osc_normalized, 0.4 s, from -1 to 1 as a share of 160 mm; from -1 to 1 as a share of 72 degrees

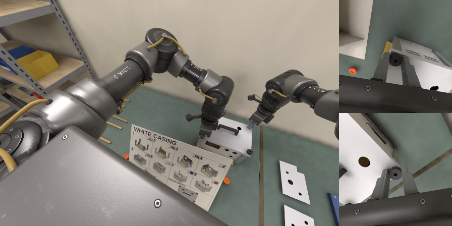R 658 -157 156, 0 0 -100, 92 -38 0, 24. L 480 51 156, 0 0 -100, 98 21 0, 24. Base. Camera 117 38 728, 54 31 -78, 49 -87 0

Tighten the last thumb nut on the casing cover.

[-0.001, 0.004, -0.001, 0.000, -0.001, -0.711, 0.76, -0.002, -0.003, -0.001, 0.007, 0.005, -0.714, 0.75, 0.000, 0.000, 0.000]
